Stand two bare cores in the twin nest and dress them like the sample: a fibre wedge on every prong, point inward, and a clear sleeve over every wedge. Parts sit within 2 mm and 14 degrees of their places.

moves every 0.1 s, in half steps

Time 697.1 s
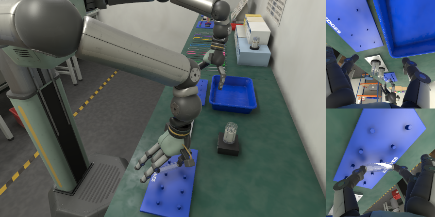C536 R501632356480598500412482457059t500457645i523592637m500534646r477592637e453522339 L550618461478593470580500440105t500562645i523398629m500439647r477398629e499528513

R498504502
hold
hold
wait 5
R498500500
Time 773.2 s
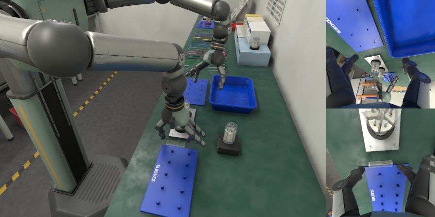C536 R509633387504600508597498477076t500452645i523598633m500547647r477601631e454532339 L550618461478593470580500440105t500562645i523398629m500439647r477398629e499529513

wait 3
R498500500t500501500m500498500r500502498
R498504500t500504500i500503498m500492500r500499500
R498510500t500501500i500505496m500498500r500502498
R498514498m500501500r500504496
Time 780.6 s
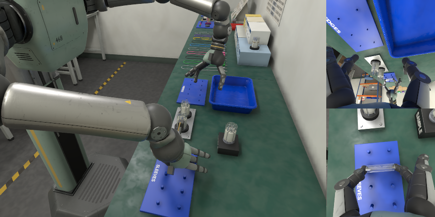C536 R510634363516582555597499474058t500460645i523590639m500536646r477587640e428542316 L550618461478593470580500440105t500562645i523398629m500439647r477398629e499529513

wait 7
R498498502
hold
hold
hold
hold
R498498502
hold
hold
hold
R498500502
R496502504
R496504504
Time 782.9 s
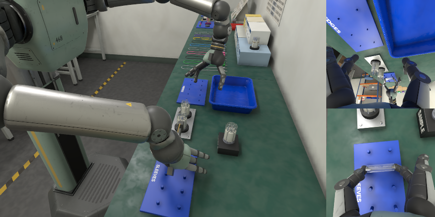C536 R510636363516582555597499474058t500460645i523590639m500536646r477587640e429543316 L550618461478593470580500440105t500562645i523398629m500439647r477398629e499529513

R498500500
hold
hold
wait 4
Rt500502500i500502499m500496500
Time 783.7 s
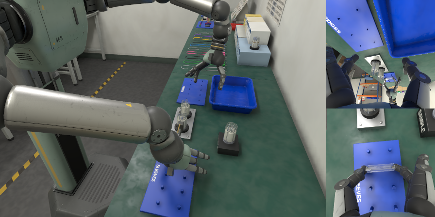C536 R510636363516582555597498474058t500460645i523590639m500536646r477587640e429543316 L550618461478593470580500440105t500562645i523398629m500439647r477398629e499529513

Rt500499500i500501500m500499500
Rm500501500
Rt500499500
Rt500499500m500501500
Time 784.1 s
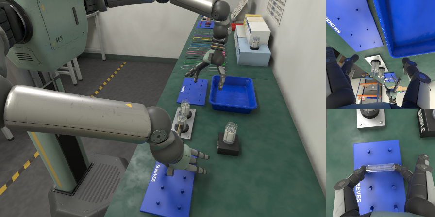C536 R510636363516582555597498474060t500459645i523589640m500537647r477587640e429543316 L550618461478593470580500440105t500562645i523398629m500439647r477398629e499529513

Rt500498500m500502500
Rt500495500m500506500r500501499
Rt500493500i500507495m500510500r500508495
Rt500495500i500509493m500507500r500511493
Ri500507495r500512492
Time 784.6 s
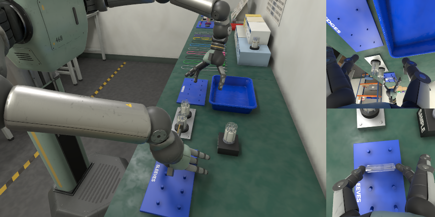C536 R510636363516582555597499474073t500454645i523593637m500545647r477593636e429543316 L550618461478593470580500440105t500562645i523398629m500439647r477398629e499529513

Ri500504497r500508494
Ri500504497r500505496
Ri500504496
Ri500504496
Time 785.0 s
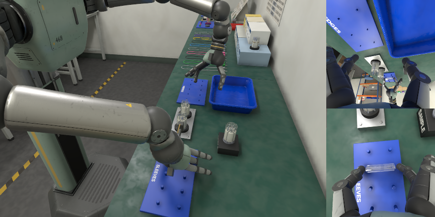C536 R510636363516582555597499474075t500453645i523597634m500546647r477602630e429543316 L550618461478593470580500440105t500562645i523398629m500439647r477398629e499529513

Ri500504496r500501499
Ri500504497
hold
hold
R496494502i500504496r500502498e504492504
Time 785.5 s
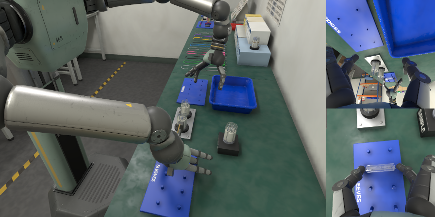C536 R510636363516582555597499474075t500453645i523599632m500546647r477601631e429543316 L550618461478593470580500440105t500562645i523398629m500439647r477398629e499529513

R496488502i500504496
R498486502
R498486502i500503498
R498482502496502498500
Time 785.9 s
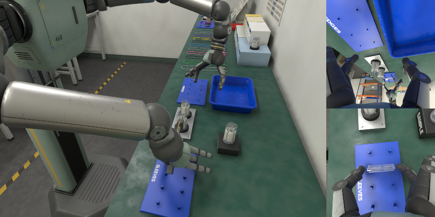C536 R510633363516582555597498474075t500453645i523599632m500546647r477601631e428541316 L550618461478593470580500440105t500562645i523398629m500439647r477398629e499529513

R496480502492502498500i500504497
R496478502492500498500i500502498
R498480502492500498500
R498488502
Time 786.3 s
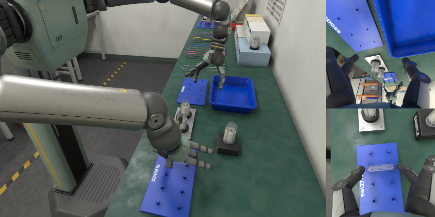C536 R509629363518585550596496473075t500453645i523601631m500546647r477601631e427539315 L550618461478593470580500440105t500562645i523398629m500439647r477398629e499529513

Ri500502498
Ri500503497
hold
Rt500502500i500502498m500498500r500502498
R498498502496494496500t500505500m500495500
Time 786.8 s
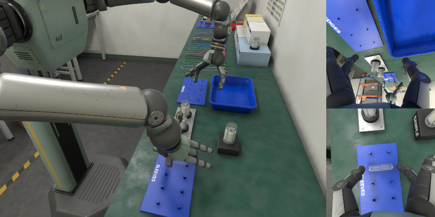C536 R509629363518585549596496473074t500453645i523600631m500545647r477601631e427539315 L550618461478593470580500440105t500562645i523398629m500439647r477398629e499529513

R496496502492486494500t500509500m500491500
R494496502488480490500t500511500m500489500
R494496502486474487500t500512500i500503497m500488500
R494496502483472485500t500512500m500488500
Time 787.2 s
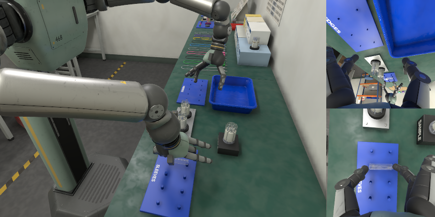C536 R509629364517588545598487488054t500463645i523599632m500535647r477600631e428537315 L550618461478593470580500440105t500562645i523398629m500439647r477398629e499529513

R494496502482472487500t500511500m500488500
R490498502484472487500t500502500m500498500
R490496502484470487500t500504499i500502498m500493498r500500499
R490496502484470487500t500501500i500504497m500499500r500502498
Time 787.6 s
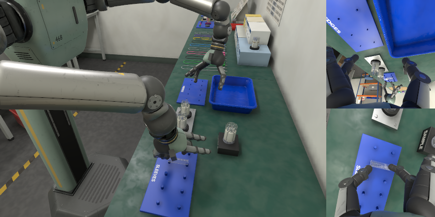C536 R507628364518591537596476513038t500470645i523599633m500526646r477600632e428534315 L550618461478593470580500440105t500562645i523398629m500439647r477398629e499529513

R492496504483472485500t500505500m500496500
R492496502483472485500e504484504
R492498502484470487500t500504500 Le502504490
R494498502484470489500t500502500i500499500m500496500e510486508
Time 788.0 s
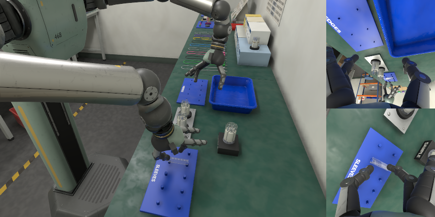C536 R507628364521593530588469537030t500475645i523602629m500522646r477599632e428531315 L550617461478593470580500440105t500562645i523398629m500439647r477398629e499528513

R492500502484470491500t500503499i500496504m500493498r500500499
R496492504486468491500t500499500i500501499m500501500r500503497
R492500504486468493500t500501501m500502501r500503498
R492500504486468493500t500500501i500502498r500502498
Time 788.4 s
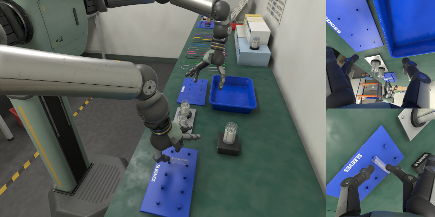C536 R505628364521595524574469560027t500476644i523602630m500520646r477598633e429529316 L550617461478593470580500440105t500562645i523398629m500439647r477398629e499529513

R492498504486468493500r500504496
R492498502486468493500r500503497
R492498502486468493500
R492500502486468493500
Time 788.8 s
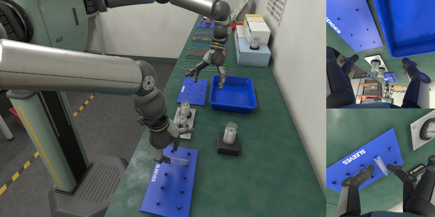C536 R504628365521596520557472577028t500476645i523602629m500522647r477601630e430527317 L550618461478593470580500440105t500562645i523398629m500439647r477398629e499529513

R492500502486468491500e510488508
R492500502486468491500
R494500502486468493500
R496502500490474496500
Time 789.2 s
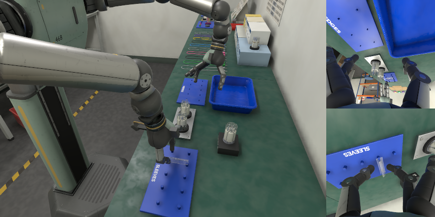C536 R503628365523596514532479592028t500476645i523602629m500522647r477602629e431524317 L550618461478593470580500440105t500562645i523398629m500439647r477398629e499529513

R498500502492482496500
R498500500496492498500
hold
R498498500500500500500
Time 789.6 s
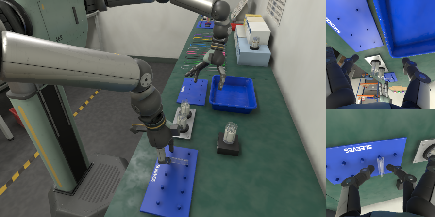C536 R503629365523596513523482595028t500476645i523602629m500522647r477602629e431524318 L550618461478593470580500440105t500562645i523398629m500439647r477398629e499529513

hold
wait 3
R498506504498500500500e516496509
R500512506494500500500
R504514506492500500500
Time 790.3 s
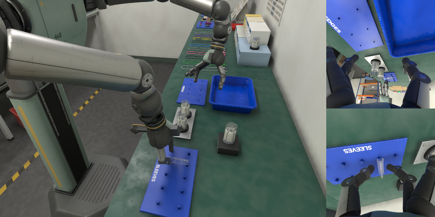C536 R503630366523597511523484596028t500476645i523602629m500522647r477602629e434523319 L550617461478593470580500440105t500562645i523398629m500439647r477398629e499528513

R504514504494500502500
R504512504494500502500
R502512504
R500508502
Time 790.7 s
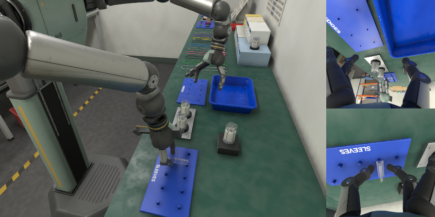C536 R504633366522597507524488596028t500476645i523602629m500522647r477602629e437524322 L550618461478593470580500440105t500562645i523398629m500439647r477398629e499528513

R498506502
R498506502
R500506502
R502506502
